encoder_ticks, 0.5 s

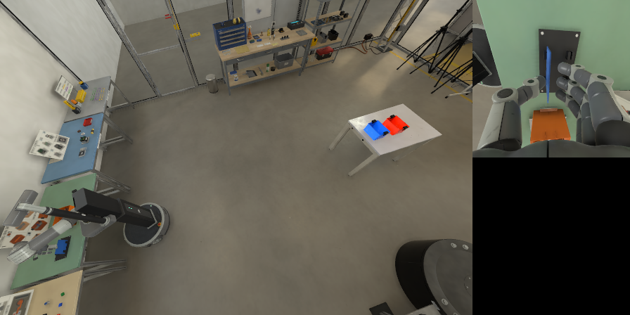R joints -51 52 -67 118 49 59 -47, 555 -25 917, 10 -4 -99, 93 -35 10, 20, tips 0 -23 176, 30 21 178, 0 20 178, -30 21 178. Torso joints 784. Base. Camera -1053 1201 2584, -24 -44 -86, -79 60 -9
1467,2640,1284,3390,2602,2723,1508,20,0,-23,176,30,21,178,0,20,178,-30,21,178,784,0,0,2048

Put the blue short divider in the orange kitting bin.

1488,2654,1317,3396,2647,2698,1493,11,0,-19,176,30,17,178,0,15,178,-30,16,178,784,0,0,2048
